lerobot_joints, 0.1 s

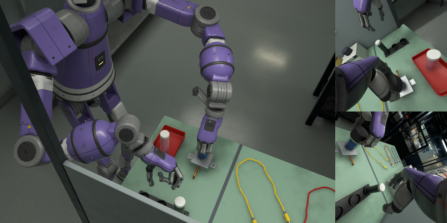R joints 43 46 -34 115 30 -76 4, 497 -229 213, 21 -35 -91, 86 51 0, 53, tips 15 12 124, 24 81 126, 6 81 125, -10 40 66. L joints 91 23 -98 75 93 -55 -25, 501 26 149, -6 25 -97, -25 93 25, 52, tips 16 -13 124, 21 -80 125, 4 -81 126, -12 -76 122. Torso joints 524. Base. Camera 771 -612 1137, -36 53 -77, 82 58 1
{"right_j1.pos": 43.0, "right_j2.pos": 45.8, "right_j3.pos": -34.5, "right_j4.pos": 115.5, "right_j5.pos": 29.9, "right_j6.pos": -76.3, "right_j7.pos": 4.3, "right_grip.pos": 56, "right_thumb_x.pos": 15.0, "right_thumb_y.pos": 12.4, "right_thumb_z.pos": 124.3, "right_index_x.pos": 24.1, "right_index_y.pos": 81.1, "right_index_z.pos": 125.6, "right_middle_x.pos": 6.4, "right_middle_y.pos": 80.8, "right_middle_z.pos": 125.2, "right_ring_x.pos": -10.0, "right_ring_y.pos": 40.2, "right_ring_z.pos": 65.9, "left_j1.pos": 90.8, "left_j2.pos": 22.7, "left_j3.pos": -98.4, "left_j4.pos": 74.9, "left_j5.pos": 92.8, "left_j6.pos": -54.7, "left_j7.pos": -25.3, "left_grip.pos": 54, "left_thumb_x.pos": 16.4, "left_thumb_y.pos": -13.2, "left_thumb_z.pos": 124.3, "left_index_x.pos": 20.6, "left_index_y.pos": -79.7, "left_index_z.pos": 125.3, "left_middle_x.pos": 3.8, "left_middle_y.pos": -80.7, "left_middle_z.pos": 125.6, "left_ring_x.pos": -12.4, "left_ring_y.pos": -75.7, "left_ring_z.pos": 121.8, "t1.pos": 523.5, "forward.pos": 0.0, "left.pos": 0.0, "turn_left.pos": 0.0}

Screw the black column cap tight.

{"right_j1.pos": 43.0, "right_j2.pos": 45.9, "right_j3.pos": -34.4, "right_j4.pos": 115.5, "right_j5.pos": 30.0, "right_j6.pos": -76.3, "right_j7.pos": 4.3, "right_grip.pos": 56, "right_thumb_x.pos": 15.3, "right_thumb_y.pos": 12.0, "right_thumb_z.pos": 124.2, "right_index_x.pos": 24.1, "right_index_y.pos": 81.0, "right_index_z.pos": 125.7, "right_middle_x.pos": 6.4, "right_middle_y.pos": 80.5, "right_middle_z.pos": 125.3, "right_ring_x.pos": -10.0, "right_ring_y.pos": 40.2, "right_ring_z.pos": 66.0, "left_j1.pos": 88.6, "left_j2.pos": 18.1, "left_j3.pos": -93.8, "left_j4.pos": 64.9, "left_j5.pos": 101.6, "left_j6.pos": -66.6, "left_j7.pos": -61.9, "left_grip.pos": 38, "left_thumb_x.pos": 17.3, "left_thumb_y.pos": -47.2, "left_thumb_z.pos": 116.3, "left_index_x.pos": 20.3, "left_index_y.pos": -59.7, "left_index_z.pos": 122.2, "left_middle_x.pos": 4.7, "left_middle_y.pos": -71.1, "left_middle_z.pos": 124.0, "left_ring_x.pos": -12.4, "left_ring_y.pos": -75.5, "left_ring_z.pos": 121.8, "t1.pos": 523.4, "forward.pos": -0.1, "left.pos": 0.0, "turn_left.pos": 0.0}
